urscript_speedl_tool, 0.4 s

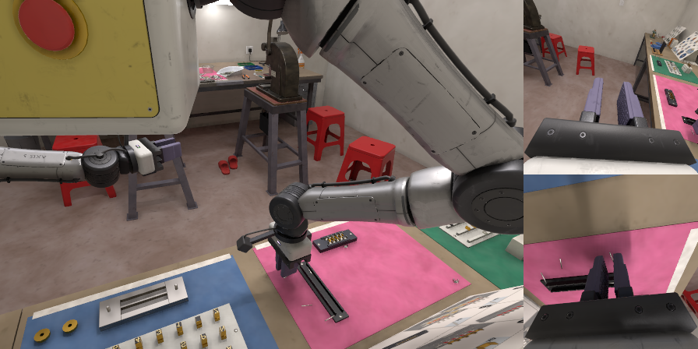R 74 517 469, 0 100 0, -46 0 89, 12. L -219 333 691, 77 0 64, 64 0 -77, 24. Base. Camera 554, 2 51 86, 100 -3 0

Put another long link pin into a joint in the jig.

speedl(in_tool([0.010, -0.001, 0.025, 0.00, -0.01, -0.33]), a=5) # right
rq_move(223) # right
speedl(in_tool([0.000, 0.000, 0.000, 0.00, 0.00, 0.00]), a=5) # left
rq_move(191) # left
set_base([0.000, 0.000, 0.000])
